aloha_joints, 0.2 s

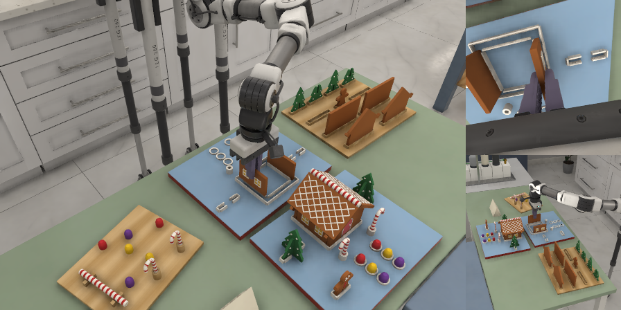R joints -9 105 99 75 73 85 -66, 773 -293 85, 0 0 -100, 2 -100 0, 7. Torso joints 555. Base. Camera 1254 -779 781, -55 48 -68, 66 75 0
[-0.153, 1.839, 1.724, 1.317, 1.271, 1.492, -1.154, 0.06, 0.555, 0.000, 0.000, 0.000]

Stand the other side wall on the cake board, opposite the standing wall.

[-0.147, 1.834, 1.734, 1.313, 1.281, 1.486, -1.153, 0.00, 0.555, 0.000, 0.000, 0.000]
